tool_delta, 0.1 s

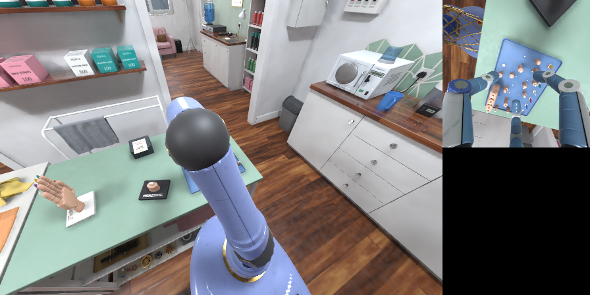R -131 550 445, -1 100 0, -28 0 96, 66, tips 0 -41 146, 36 20 146, -35 20 147. Base. Camera 731, 0 72 69, 100 0 0

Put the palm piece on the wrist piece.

R433498498501499491499t500500500i500500500m500500500
